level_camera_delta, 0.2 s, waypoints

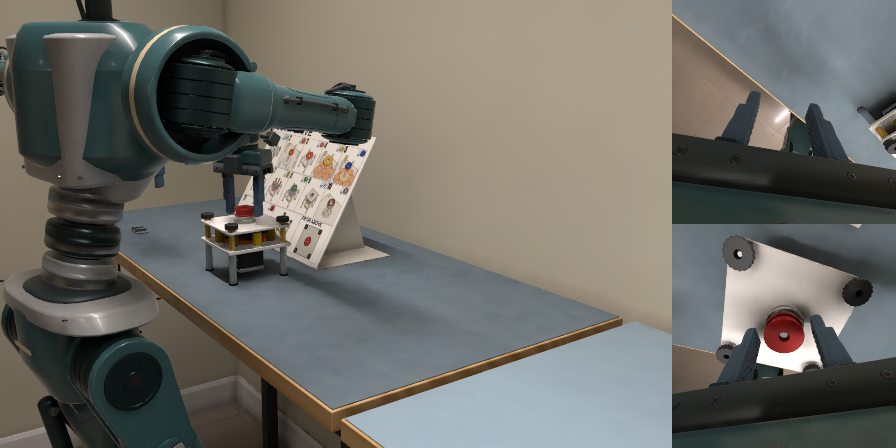R -184 321 1420, 0 100 0, 89 0 -45, 56. L -412 293 1569, 0 100 0, 89 0 -45, 50. Base. Camera 455, 0 24 97, 100 0 0

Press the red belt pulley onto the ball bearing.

R500500500500500500499 B500500500
